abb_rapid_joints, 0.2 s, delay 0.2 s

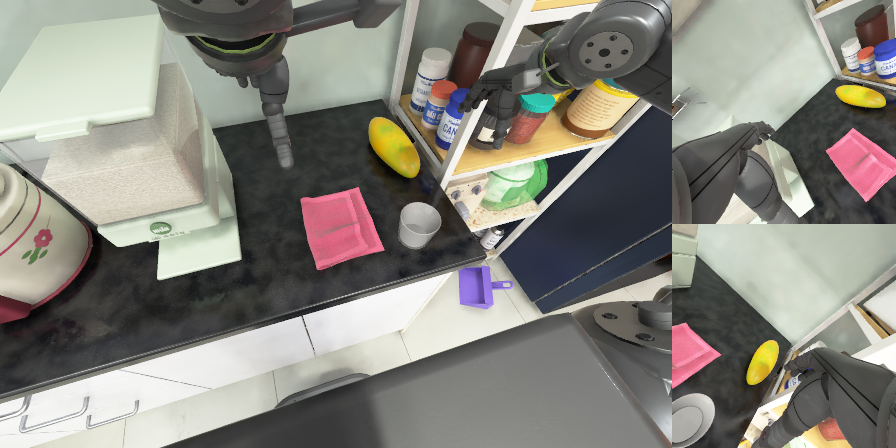R joints 41 92 -26 125 79 -71 37, 437 -366 282, 0 0 -100, 100 0 0, 81, tips 13 -10 103, 18 89 104, 3 90 105, -11 90 102, -24 88 86. L joints 151 14 -109 116 107 -69 95, 385 -33 388, 0 0 -100, -100 0 0, 81, tips 12 31 89, 18 -110 90, 3 -110 91, -11 -111 88, -26 -105 70. Torso joints 728. Camera 121 -22 577, 54 -16 -83, -28 -96 0
T_ROB_R: MoveAbsJ [41.2,92.4,-25.7,125.4,79.1,-71.2,36.6], vmax, fine, tool0;
T_ROB_R: g_MoveTo 80.6;
T_ROB_R: Set_thumb [12.5,-10.3,103.3];
T_ROB_R: Set_index [17.8,89.0,104.3];
T_ROB_R: Set_middle [3.3,89.6,105.3];
T_ROB_R: Set_ring [-10.6,89.9,102.2];
T_ROB_R: Set_little [-23.7,87.8,85.8];
T_ROB_L: MoveAbsJ [151.4,14.0,-109.2,116.2,106.7,-68.8,95.1], vmax, fine, tool0;
T_ROB_L: g_MoveTo 80.6;
T_ROB_L: Set_thumb [12.4,31.2,89.4];
T_ROB_L: Set_index [17.7,-109.8,90.4];
T_ROB_L: Set_middle [3.2,-110.3,90.7];
T_ROB_L: Set_ring [-10.7,-110.8,88.5];
T_ROB_L: Set_little [-25.9,-104.8,70.4];
Set_torso [728.5];

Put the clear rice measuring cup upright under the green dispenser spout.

T_ROB_R: MoveAbsJ [41.1,92.3,-25.7,125.3,79.1,-71.2,36.6], vmax, fine, tool0;
T_ROB_L: MoveAbsJ [146.8,10.8,-110.8,120.1,95.7,-59.4,113.1], vmax, fine, tool0;
T_ROB_L: Set_thumb [12.8,31.1,89.4];
T_ROB_L: Set_index [17.7,-109.3,90.1];
T_ROB_L: Set_middle [3.2,-110.4,91.6];
T_ROB_L: Set_ring [-10.7,-110.2,88.2];
T_ROB_L: Set_little [-26.3,-105.6,70.1];
